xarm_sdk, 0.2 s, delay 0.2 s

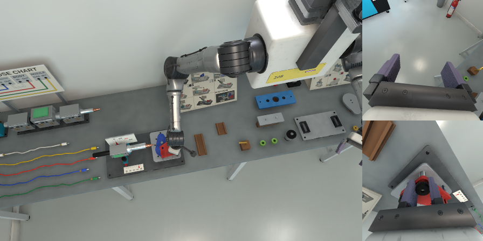R 111 -460 120, 0 0 -100, 83 -55 0, 28. L 372 278 320, 59 -58 -56, -73 -69 -6, 94. Base. Camera 538 -515 1411, -42 8 -91, 21 98 -1
right.set_servo_cartesian([111.0, -460.1, 120.4, 180.0, 0.3, 56.6])
right.set_gripper_position(250)
left.set_servo_cartesian([372.3, 278.0, 320.1, -174.4, -55.6, -51.3])
left.set_gripper_position(850)
base.move(0.0, 0.0, 0.0)

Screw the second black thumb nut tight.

right.set_servo_cartesian([112.0, -460.4, 120.4, 180.1, 0.3, 25.5])
right.set_gripper_position(0)
left.set_servo_cartesian([372.3, 277.5, 319.8, -174.4, -55.6, -51.2])
base.move(0.1, 0.0, 0.0)
